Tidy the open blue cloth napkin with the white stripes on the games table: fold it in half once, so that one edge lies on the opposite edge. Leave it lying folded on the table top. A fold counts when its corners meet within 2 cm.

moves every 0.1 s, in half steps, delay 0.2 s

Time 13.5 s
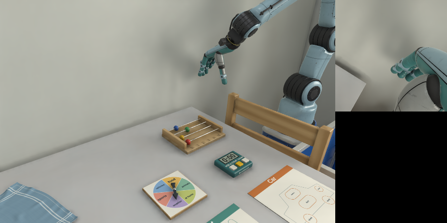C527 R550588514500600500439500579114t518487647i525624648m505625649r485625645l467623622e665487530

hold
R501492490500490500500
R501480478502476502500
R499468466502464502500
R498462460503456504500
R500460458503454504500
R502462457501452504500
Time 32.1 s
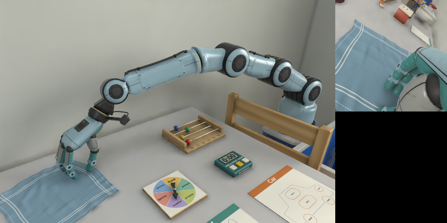C527 R437625401492599493426489434030t518532648i525580649m505580649r485580645l467583630e557559477

hold
hold
R511516507
R523514517t500500501
R539514535
R553512549500502500500t500495502
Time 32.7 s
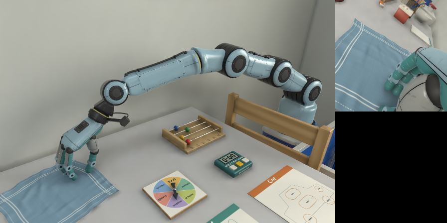C527 R437626401492599492426489434028t518534647i525580649m505580649r485580645l467583630e557559477

R567512561502504498500t500491502
R578512566t500490502e553394535
R584514567504504497500t500489502
R584514565504506497500t500488502
R579516560t500488502
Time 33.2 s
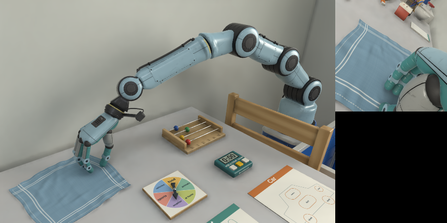C527 R448626410492599492425489435025t518537647i525580649m505580649r485580645l467583630e565542482

R570516551502504498500t500488502
R549516536t499488502
R529516520502502498500t499488502
Rt499488502
R509518505t499488502
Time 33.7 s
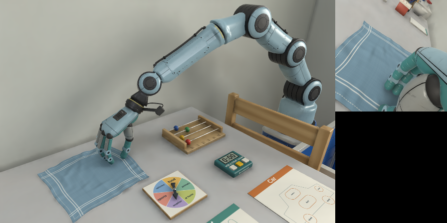C527 R461626420492599493423489437028t518534648i525580649m505580649r485580645l467583630e576527488

hold
Rt500488501
R511518507t500488501
R522516515t500488501
R536516529
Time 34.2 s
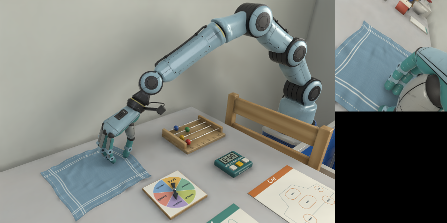C527 R462625421492600494422490438030t518532648i525580649m505580649r485580645l467583630e576526489

R552514543500502498500
R564514552
R572514557500504500500
R574514556500504500500t499492502
R572514555
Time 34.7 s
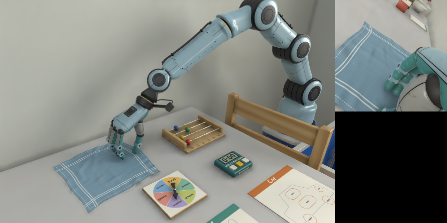C527 R470625427493600494422490439032t518529648i525580649m505580649r485580645l467583630e581521492

R565516546t499493502
R554516537502502498500t500493501
R540510525
R524502515t500492501
R513488508
